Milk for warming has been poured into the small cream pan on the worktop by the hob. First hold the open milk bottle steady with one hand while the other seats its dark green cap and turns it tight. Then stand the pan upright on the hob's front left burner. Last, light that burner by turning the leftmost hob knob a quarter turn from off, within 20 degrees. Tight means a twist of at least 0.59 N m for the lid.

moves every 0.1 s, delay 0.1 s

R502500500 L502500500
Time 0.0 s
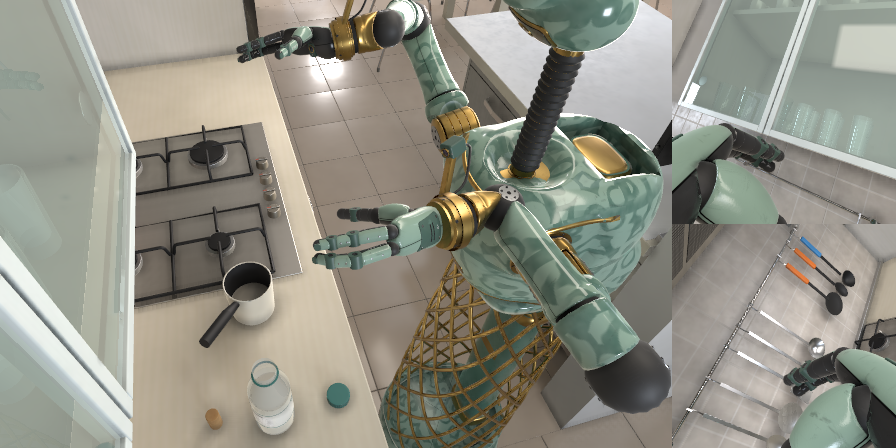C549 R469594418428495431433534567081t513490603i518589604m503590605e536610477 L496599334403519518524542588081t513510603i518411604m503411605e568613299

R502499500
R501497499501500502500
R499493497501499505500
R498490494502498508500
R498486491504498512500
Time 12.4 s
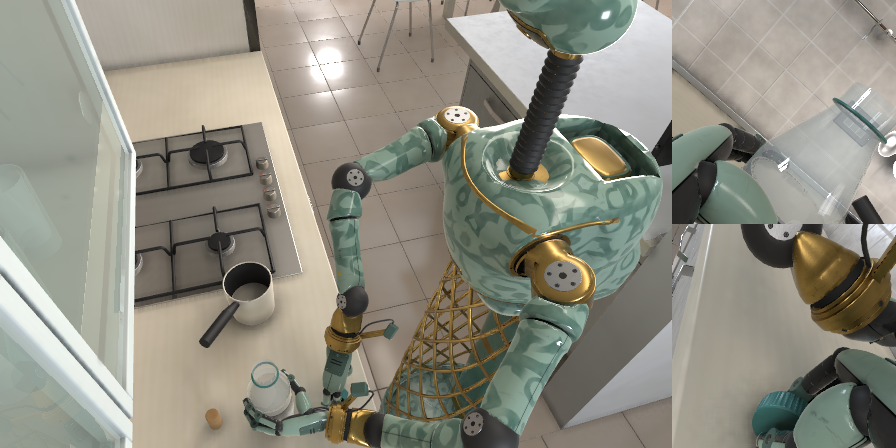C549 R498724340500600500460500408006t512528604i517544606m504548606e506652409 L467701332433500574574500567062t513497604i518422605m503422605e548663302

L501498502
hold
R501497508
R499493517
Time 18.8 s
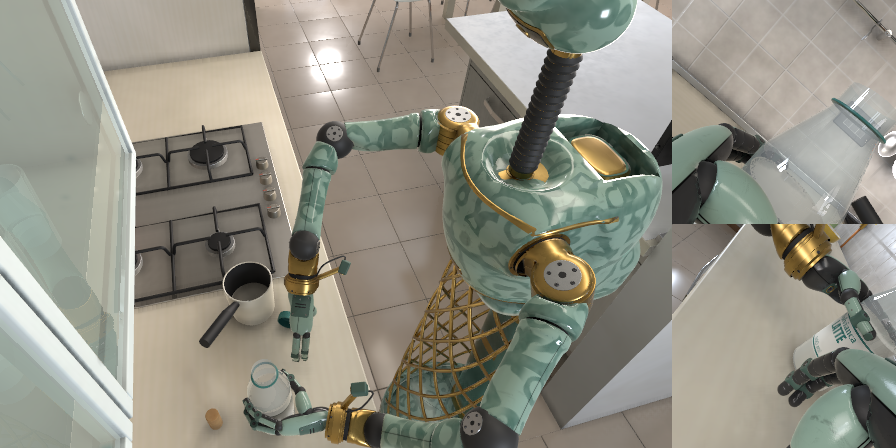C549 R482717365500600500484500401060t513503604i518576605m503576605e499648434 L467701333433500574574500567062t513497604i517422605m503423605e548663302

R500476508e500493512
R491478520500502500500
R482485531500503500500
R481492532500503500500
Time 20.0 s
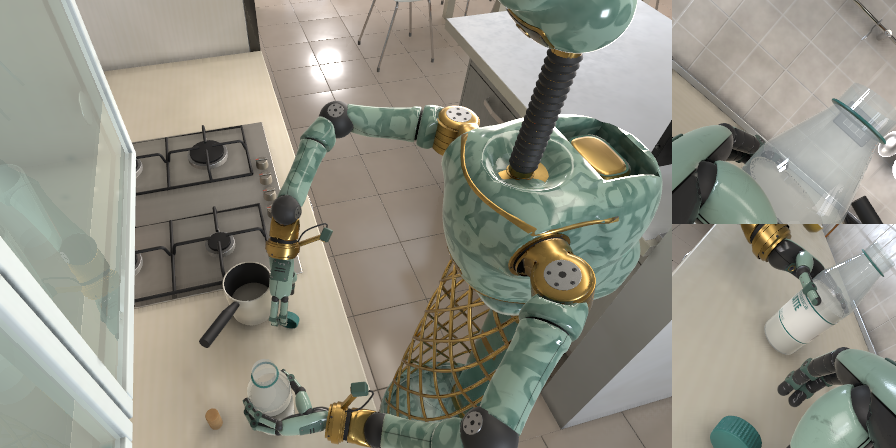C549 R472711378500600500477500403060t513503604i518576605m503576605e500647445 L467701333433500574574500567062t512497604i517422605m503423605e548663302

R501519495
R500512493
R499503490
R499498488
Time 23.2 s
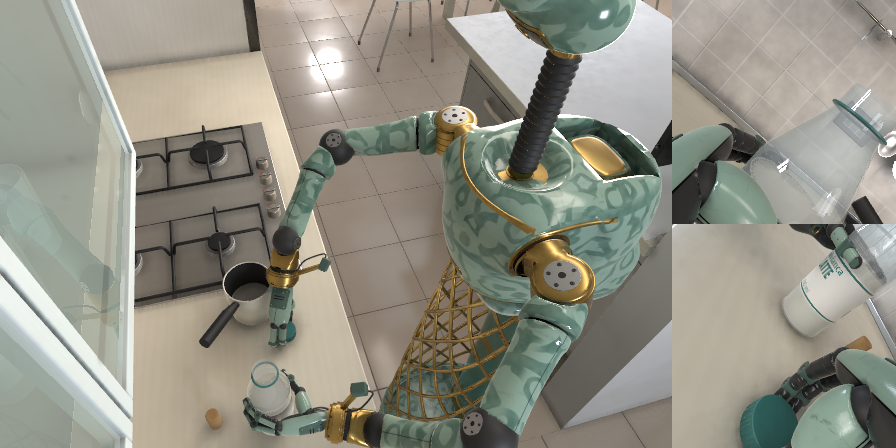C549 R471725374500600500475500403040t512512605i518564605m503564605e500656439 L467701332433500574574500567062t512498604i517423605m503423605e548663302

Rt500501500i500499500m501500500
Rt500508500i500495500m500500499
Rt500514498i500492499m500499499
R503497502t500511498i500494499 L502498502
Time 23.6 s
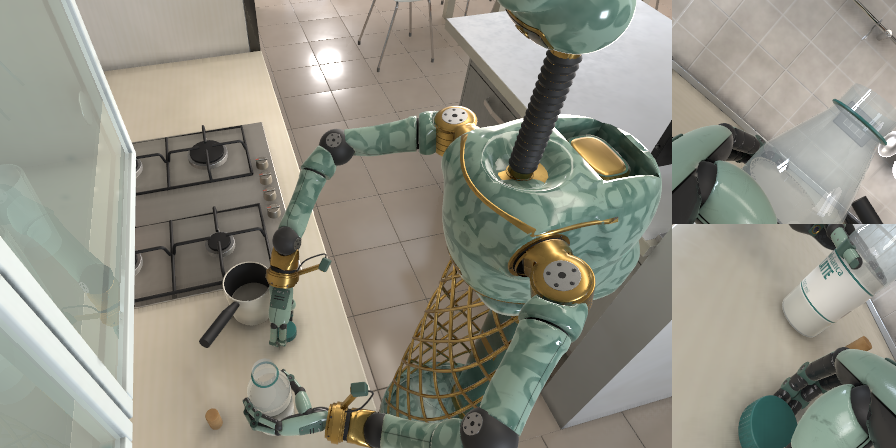C549 R471725374500600500475500403040t513511605i518564605m504563605e500655439 L467701332433500574574500567062t512498604i517423605m503423605e548663302

R504486503t501511499i500492499m500496500 L503494502
R505473505500498500500t501510499 L504489502
R506461507500497500500 L505484504t505470497
R507452508500497500500t501512498i499492498m500496499e501478515 L507481507500501501500
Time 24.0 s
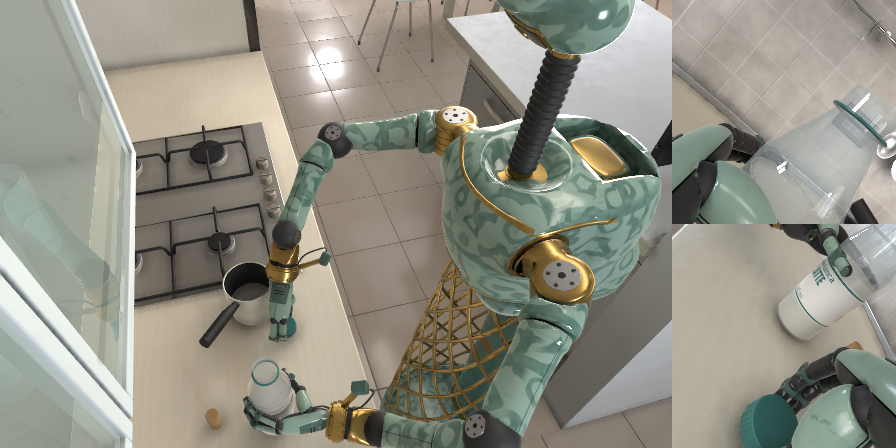C549 R471716375500600500477500403037t512513605i518563606m503562605e499648443 L468698333433500574574500567062t511498604i517423605m503423605e549661300

R507449509500496500500t502514498i499491498m500495499 L511485514500503501500e505497496
R507450509500495500500i499490498 L513491519500504500500
R510451509500492500500t502515498 L514496522500504500500
R512451509500489500500 L514498523500504500500
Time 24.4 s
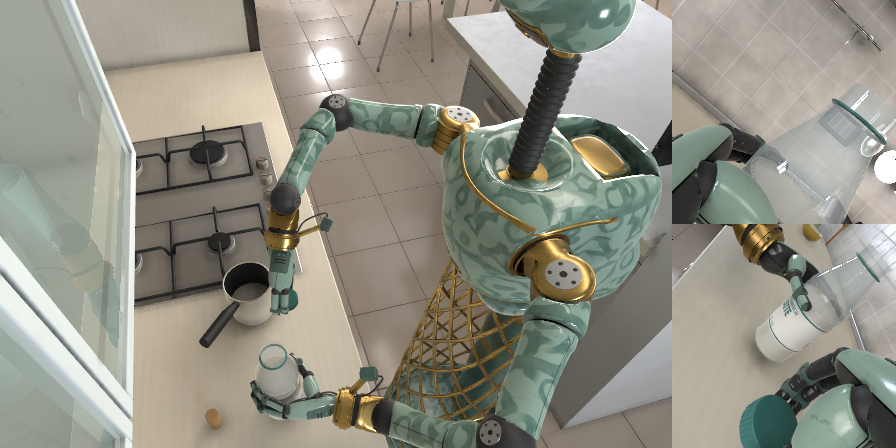C549 R473697378500600500482500402037t513513605i517563605m503562605e501640449 L472693338436500576576500564062t513498604i517423605m503423605e552660298

R516452510500483500500t501515497 L515499524500505500500
R522455510500477499500 L515499524500505500500
R525461510500472499500 L515499524500505500500
R526468510500468500500 L515499523500505500500
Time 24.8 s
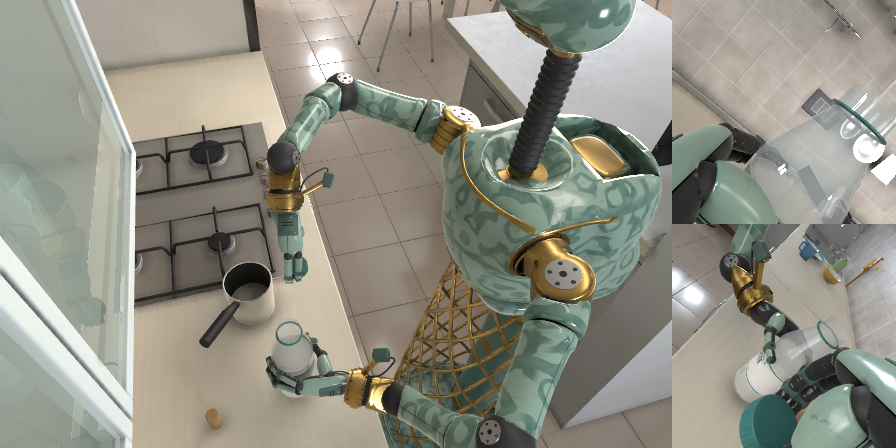C549 R481674382499600500513500401037t513513604i517563605m503562606e503631453 L478693349441500581581500559062t513498604i517423605m503423605e551661298

R525476509500467500500e497500489 L515499523500505500500
R523483507500467499500e495503484 L515499523500505500500
R521488506500468499500e495502482 L515499523500505500500
R519492506500468500500e495501480 L515499523500504501500
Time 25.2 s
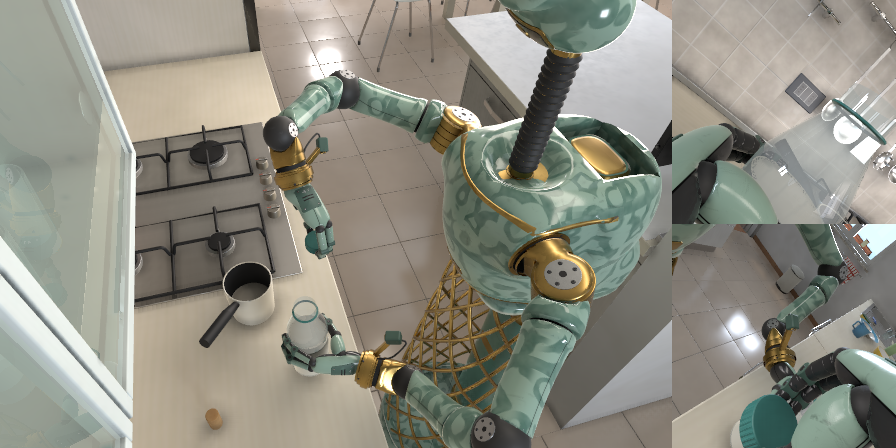C549 R490665385499600500553500415037t513513604i517563605m503562606e503630450 L484693358446500584584499554062t513498604i517423605m503423605e550662299

R517495506500467500500t500514498 L515499523499504501500
R516497505501467500500 L515498524499505500500
R515500505501468501500 L515499524500505500500t502470497i501519500
R513502505500469501500 L515499523500505500500
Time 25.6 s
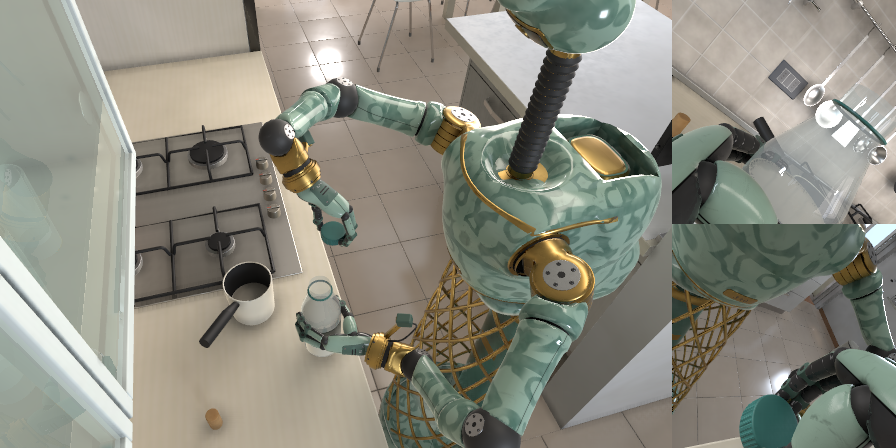C549 R498662388499600500590501457037t512513604i517563605m503562606e501630441 L491693370453500588588500547062t513498604i517423605m503423605e548665302

R512503504500469500500e500498480 L515499523500505500500
R512504504500468501500e502491480 L515499523500505500500
R512504504500468501500e504487480 L515499523500505500500
R512503505500469501500e506486483 L515499523500505500500
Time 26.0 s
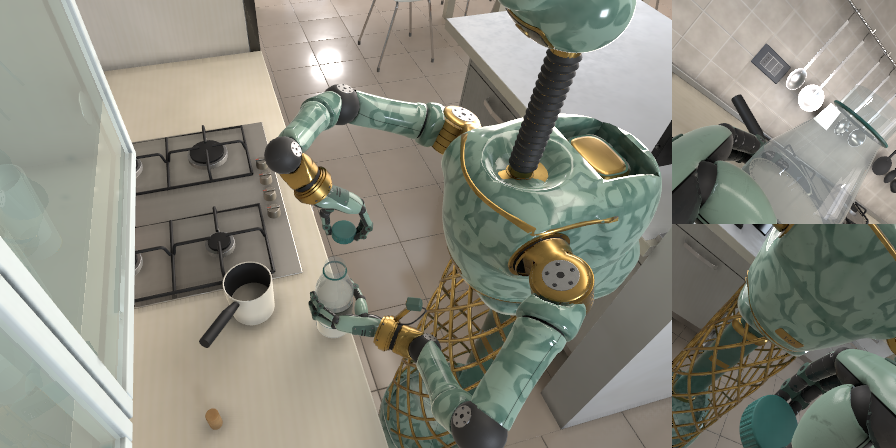C549 R502663389498600499600502505037t512513604i517563605m503562606e502626433 L497693380459500591591500541062t511497604i518423605m503423605e545668306

R511503504500474501500e506487486 L515499523500505500500t505470497
R509503503500480500500e505490488 L514499522500504500500
R505501503500489500500e503495492 L512499519499504500500
L510499515499503500500
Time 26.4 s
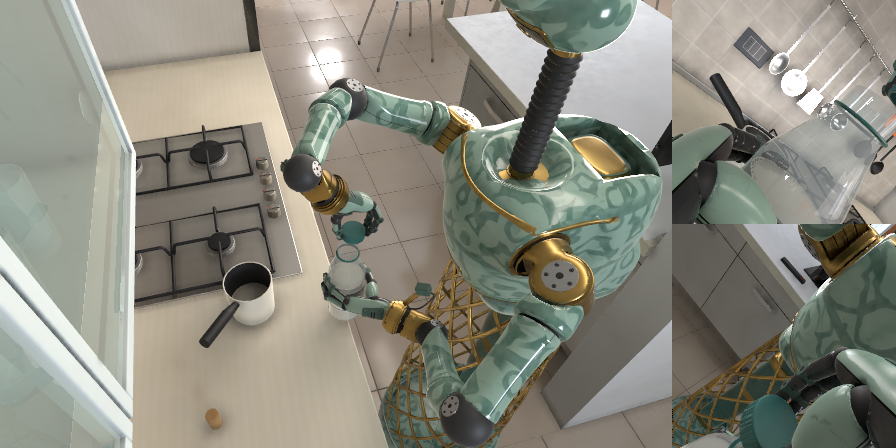C549 R506665390498600498592503540037t512513604i517563605m503562606e505621429 L503693389465499594594500535062t512498604i518423605m503423605e542671311

L506499509
hold
hold
hold
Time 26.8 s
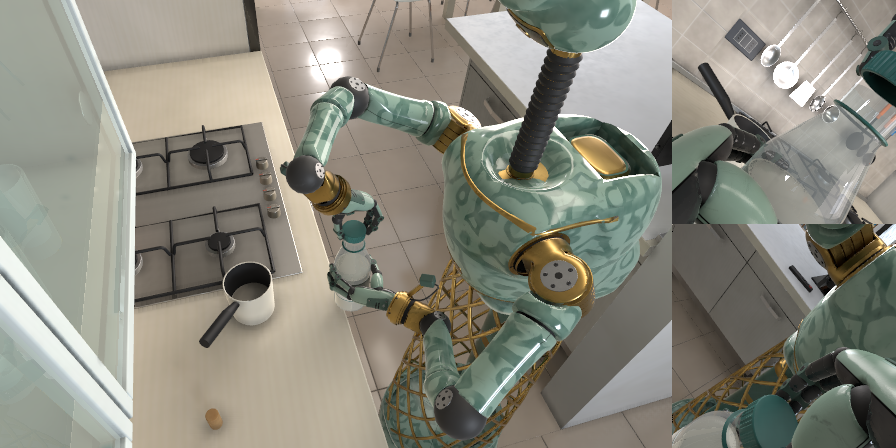C549 R506665391498600498591503541037t512513604i517563605m503562606e505621429 L505693392467500594594500533062t512498604i518423605m503423605e542672312

hold
hold
R502501500 L502500500
hold
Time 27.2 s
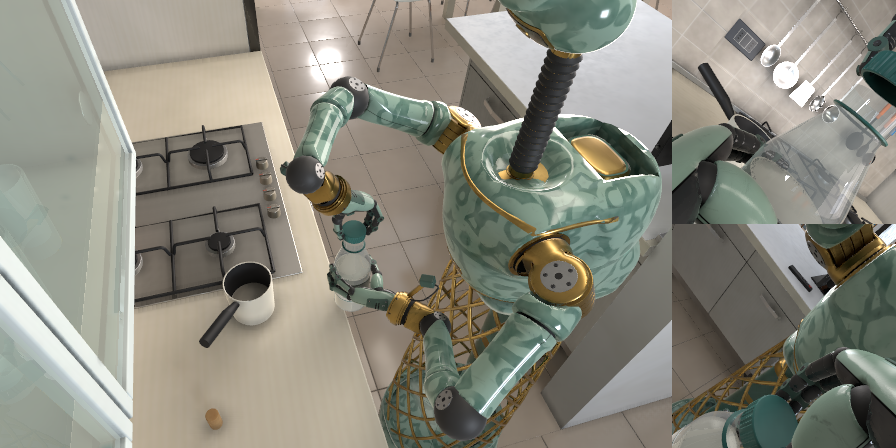C549 R506665391498600498591503541037t512513604i517563605m503562606e505621430 L505693392467500594594500533062t512498604i518423605m503423605e542672312

L501500500
L501500500
hold
R502500502500500501500
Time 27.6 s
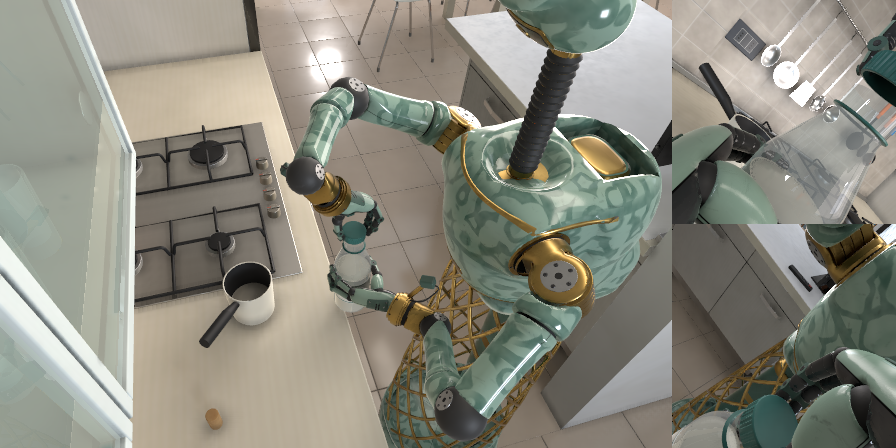C549 R506665390498600498591503541037t512513604i517563605m503562606e505621429 L505693392467500594594500533062t512498604i518423605m503423605e542672312

R505503502498500506500
R508506502496500510500
R507505503497500509500
R504503502498500506500 Lt505469497i499519500
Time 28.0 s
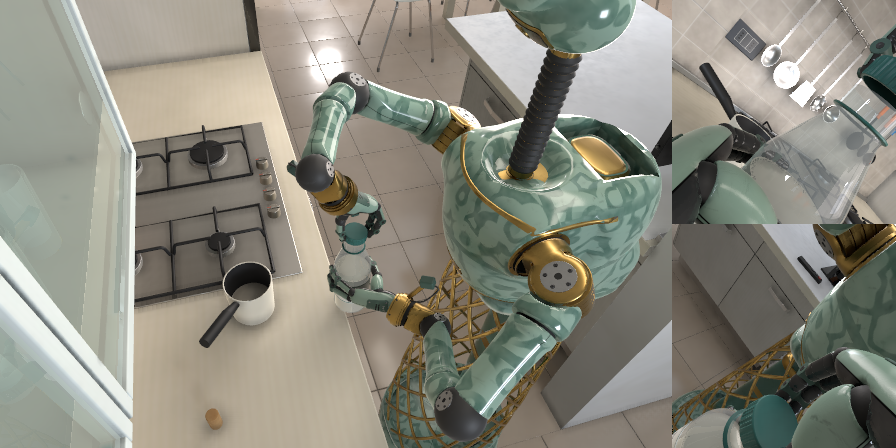C549 R507666391488599495591513540037t512513604i517563605m503562606e505619433 L505693392467500594594500533062t512498604i518423605m503423605e542672312

R501502501
R499502500
R499502499500500499500
R499501499501500498500
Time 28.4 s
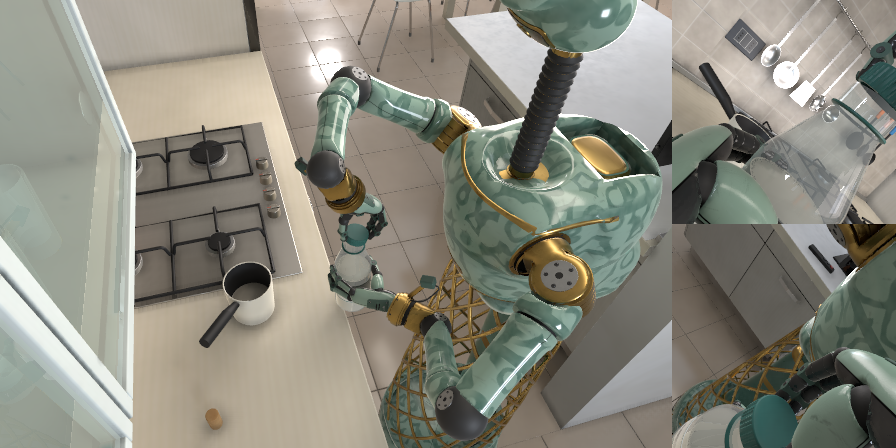C549 R507667391485599494590517540037t512513604i517563605m503562606e505619433 L505693392467500594594500533062t513497604i517423605m503423605e542672312

R500502500502500496500
R501503501502500494500
R501503501502500494500
R501504501503500495500
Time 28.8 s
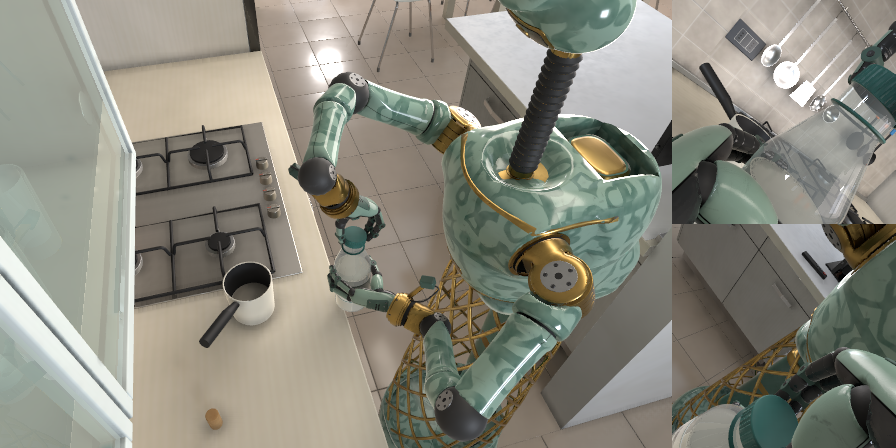C549 R506668390492600496591509540037t512513604i517563605m503562605e504621431 L505693392467500594594500533062t513497604i516423605m503423605e542672312

R502505501
R502507501
hold
R502503501
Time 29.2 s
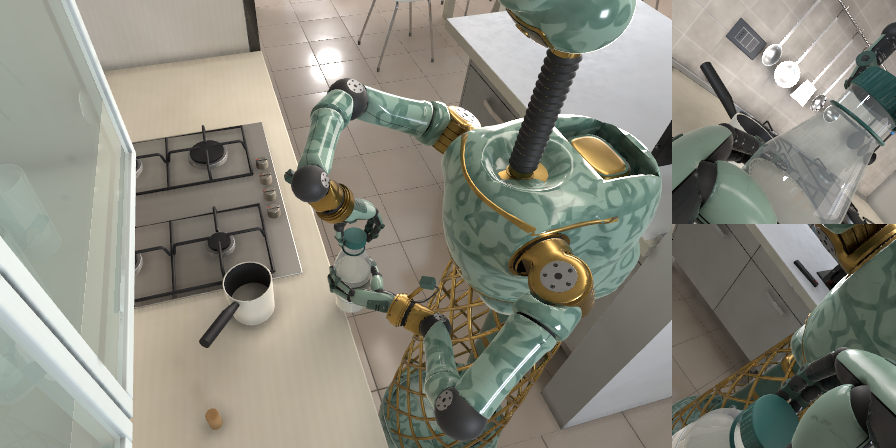C549 R506670390495600498591505541037t512513604i517563605m503562605e504622430 L505693392467500594594500533062t512497604i516423605m502423605e542672312

hold
hold
R501500501500512500500t502523495i500486497m500493497
R501501501499525500500t503529492i500482496m500491497
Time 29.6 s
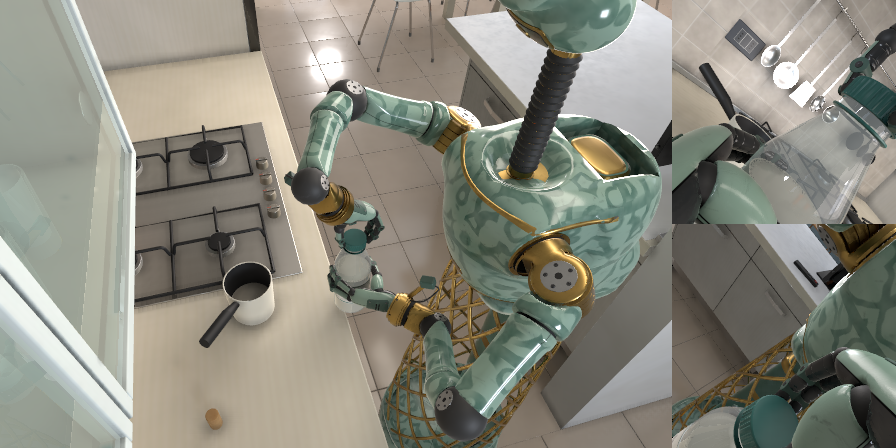C549 R506670390496600499592504538037t511513604i517563605m503562605e504622431 L505693392467500594594500533062t511497604i517423605m503423605e542672312

R501501501499535501500t503530492
R501500501500541501500t504530491i499481495m501490497
R501500501500543501500
R501501502500544500500
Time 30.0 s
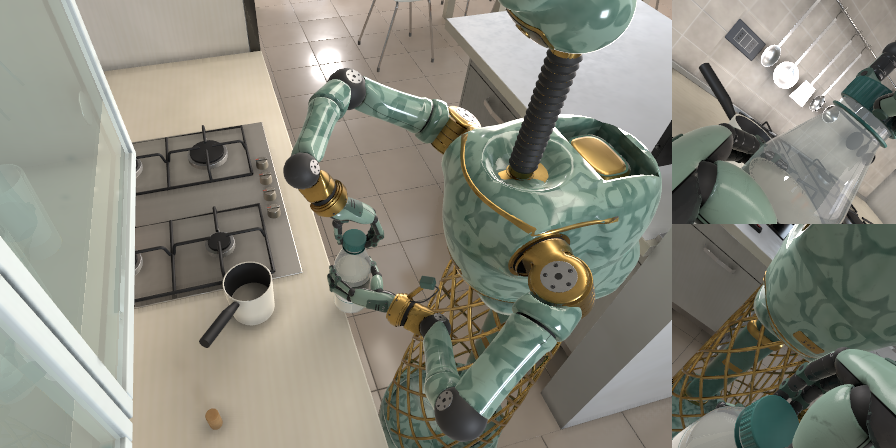C549 R506670390495600501599505484035t510514604i518562605m503561605e505620442 L505693392467500594594500533062t512497604i517423605m503423605e542672312

R501501501500544500500e507498531
R500500501500544501500
R500500501500543501500t506530491m500489497
R501501501500543501500
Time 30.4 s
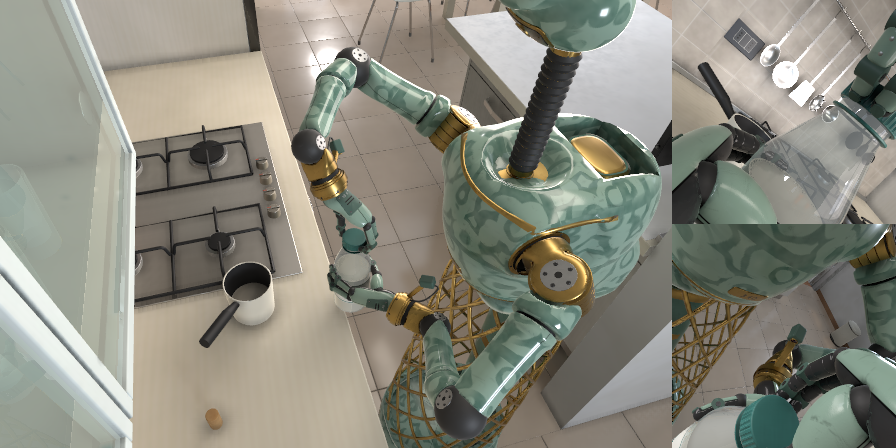C549 R506670391497600504573505431035t510514604i518562605m504562605e508618453 L505693392467500594594500533062t512497604i517423605m503423605e542672312

R501501501501544501500
R501500501501544501500
R502501501501544501500
R502501500501543501500
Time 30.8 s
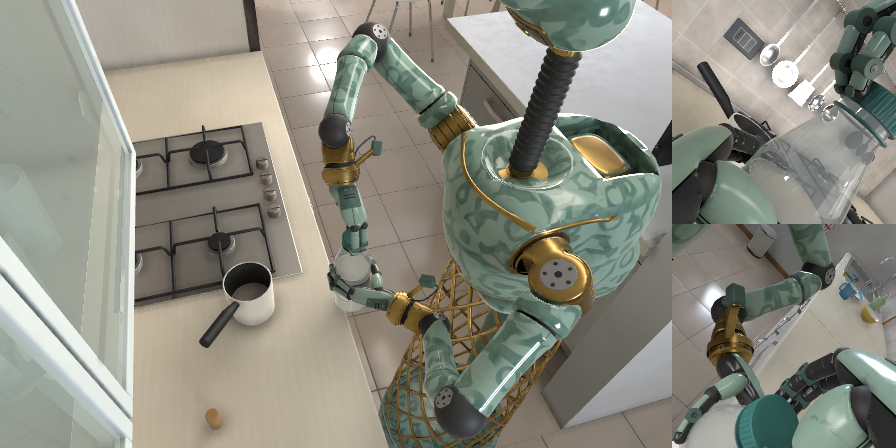C549 R506670391500600504514504401035t511514604i518563605m503561605e518610461 L505693393467500594594500533062t512497604i517423605m503423605e542672312

R502501500502543500500
R502501501502542500500
R502501502501533501500e532478465
R502501502501523500500e510494487
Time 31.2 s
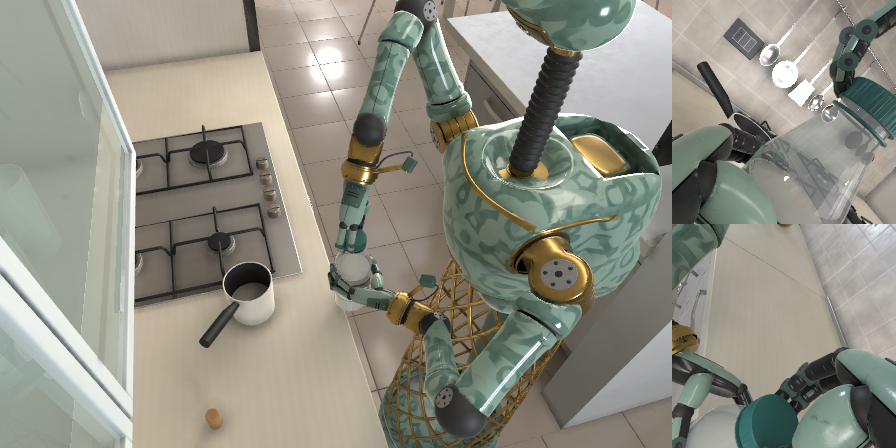C549 R506670391503600503446504416035t512514604i518563605m503561605e539591445 L505693392467500594594500533062t512498604i517423605m503423605e542672312

R501501502502519500500e499500495
R500501504502518500500e498500495
R501501503501519500500e499499493
R502502502501529500500e499498486
